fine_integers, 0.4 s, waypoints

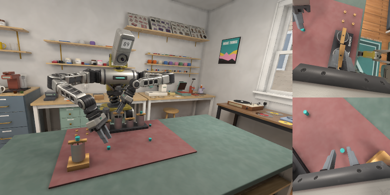R 568 -164 908, 25 43 -87, 86 -51 0, 34. L 370 -66 980, -1 -50 -87, -100 1 0, 15. Base. Camera 1201 -246 1269, -89 40 -22, 40 92 6
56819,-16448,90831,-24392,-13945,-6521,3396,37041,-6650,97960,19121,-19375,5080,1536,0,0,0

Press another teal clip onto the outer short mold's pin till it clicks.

57015,-16117,89232,-24390,-13948,-6524,3396,37115,-6658,96833,19112,-19361,5117,948,0,0,-1
